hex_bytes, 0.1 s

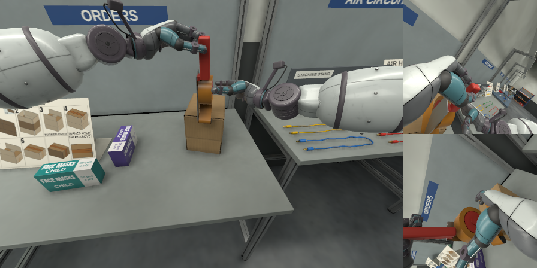R 42 221 565, -99 1 14, 14 28 95, 119, tips 21 -41 133, 30 157 134, 6 157 135. L 1 78 529, 96 26 -7, -14 26 -95, 16, tips 23 -36 153, 31 -73 155, 6 -71 154. Base. Head 0 38. Camera 565, 0 62 79, 100 0 0

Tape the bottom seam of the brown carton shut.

7DA8257F280B81085F000800800800800800800800800800800800800800800800FF2800800800800800800800800800800800800800800
